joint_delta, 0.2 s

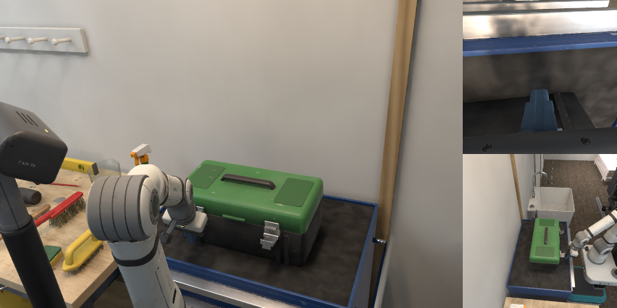R joints -22 -17 143 0 33 19, 357 120 73, 33 13 -94, -8 99 11, 0. Torso joints 465. Camera -412 -432 835, 78 41 -47, 42 -90 -8

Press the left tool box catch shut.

R497502494503495515501
